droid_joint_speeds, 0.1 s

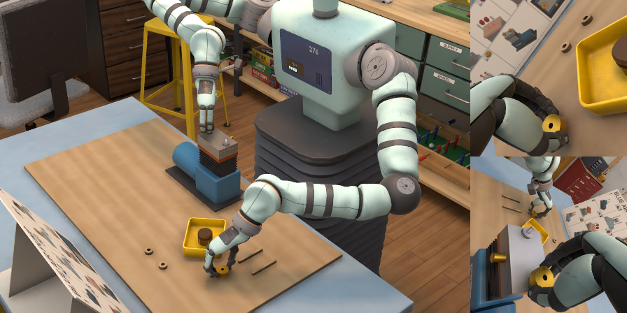R joints 106 59 -88 132 83 -62 79, 400 -31 1001, -1 -1 -100, 71 71 -1, 21, tips 14 24 104, 18 58 105, 4 57 105. L joints 42 50 -35 96 61 -74 53, 572 242 826, 1 0 -100, -98 19 -1, 20, tips 13 -22 104, 18 -54 105, 4 -56 105. Torso joints 230. Base. Camera 1162 1009 1767, -53 -65 -55, -78 63 1

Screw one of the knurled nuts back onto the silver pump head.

[0.72, -0.74, -0.47, -0.02, 0.64, -1.59, 3.26, 0.92, 0.000, 0.000, 0.000, 0.000, 0.000, 0.000, 0.000, 0.000, 0.000, 0.00, 0.00, 0.00, 0.00, 0.00, 0.00, 0.00, 0.93, 0.000, 0.000, 0.000, 0.000, 0.000, 0.000, 0.000, 0.000, 0.000, 0.000, 0.000, 0.000, 0.00]
